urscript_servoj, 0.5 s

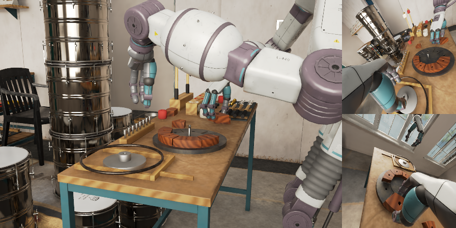R joints 44 49 -72 131 33 -55 18, 389 -18 95, -1 1 -100, 50 86 0, 46, tips 22 25 153, 30 91 155, 6 92 154. L joints 10 47 10 115 73 -81 -35, 520 401 215, 0 0 -100, -64 76 0, 50, tips 21 -23 153, 29 -93 154, 6 -93 154. Torso joints 539. Camera 103 1283 390, 34 -91 -22, -94 -35 1
servoj([0.7710, 0.8555, -1.2590, 2.2784, 0.5728, -0.9636, 0.3208]) # right
rq_move(156) # right
set_thumb([0.022, 0.025, 0.153]) # right
set_index([0.030, 0.091, 0.155]) # right
set_middle([0.006, 0.092, 0.154]) # right
servoj([0.1778, 0.8225, 0.1815, 2.0096, 1.2818, -1.4089, -0.6118]) # left
rq_move(148) # left
set_thumb([0.021, -0.023, 0.153]) # left
set_index([0.029, -0.093, 0.154]) # left
set_middle([0.006, -0.093, 0.154]) # left
set_torso([0.539])

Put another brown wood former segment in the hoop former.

servoj([0.6138, 0.6857, -1.1900, 2.3150, 0.2062, -1.2489, 0.6901]) # right
rq_move(188) # right
set_thumb([0.023, 0.046, 0.148]) # right
set_index([0.030, 0.076, 0.152]) # right
set_middle([0.006, 0.085, 0.153]) # right
set_thumb([0.022, -0.023, 0.153]) # left
set_index([0.029, -0.092, 0.154]) # left
set_middle([0.005, -0.094, 0.154]) # left
